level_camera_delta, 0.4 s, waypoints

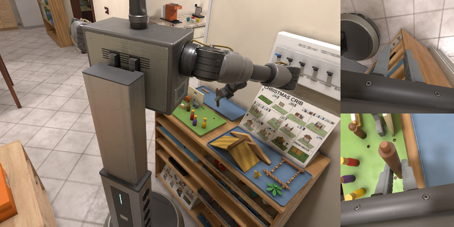R 325 708 1130, -33 84 43, 79 0 61, 16. L -284 728 1281, 0 100 0, 47 0 88, 25. Base. Camera 862, 2 59 80, 100 -4 0

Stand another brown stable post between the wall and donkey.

R436524571526500519484 L500500500 B500500500
